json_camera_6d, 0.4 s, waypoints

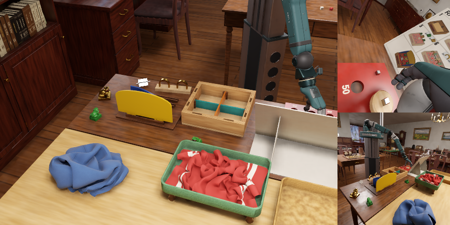R 572 25 1411, 5 78 63, 28 59 -76, 75, tips 15 1 125, 21 91 125, 4 92 126. Base. Camera 972, -5 -78 -62
{"arm": {"position": [0.572, 0.025, 1.411], "rotation": [0.959, -0.215, 0.185, 0.279, 0.591, -0.757], "gripper": 0.075, "thumb": [0.015, 0.001, 0.125], "index": [0.021, 0.091, 0.125], "middle": [0.004, 0.092, 0.126]}, "base": [0.000, 0.000, 0.000]}

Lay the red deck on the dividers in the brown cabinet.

{"arm": {"position": [0.574, 0.046, 1.427], "rotation": [0.959, -0.217, 0.185, 0.279, 0.582, -0.764], "gripper": 0.075, "thumb": [0.015, 0.001, 0.125], "index": [0.021, 0.091, 0.125], "middle": [0.004, 0.092, 0.126]}, "base": [0.000, 0.000, 0.000]}
